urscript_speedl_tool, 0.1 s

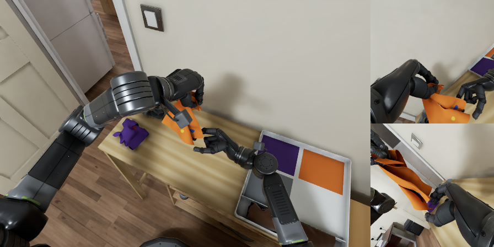R 8 590 344, -99 9 -7, -7 0 100, 29, tips 15 24 124, 23 68 125, 6 69 125, -10 40 66, -21 39 60. L 11 417 376, 23 94 25, -63 34 -70, 0, tips 14 -35 124, 23 -48 125, 6 -51 125, -10 -43 56, -22 -42 51. Base. Camera 1613, -4 81 58, 100 5 0

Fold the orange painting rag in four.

speedl(in_tool([0.000, 0.000, 0.000, 0.00, 0.00, 0.00]), a=5) # right
rq_move(178) # right
set_thumb([0.000, 0.000, 0.000]) # right
set_index([0.000, 0.000, 0.000]) # right
set_middle([0.000, 0.000, 0.000]) # right
set_ring([0.000, 0.000, 0.000]) # right
set_little([0.000, 0.000, 0.000]) # right
speedl(in_tool([0.000, 0.000, 0.000, 0.00, 0.00, 0.00]), a=5) # left
rq_move(255) # left
set_thumb([0.000, 0.000, 0.000]) # left
set_index([0.000, 0.000, 0.000]) # left
set_middle([0.000, 0.000, 0.000]) # left
set_ring([0.000, 0.000, 0.000]) # left
set_little([0.000, 0.000, 0.000]) # left
set_base([0.000, 0.000, 0.00])
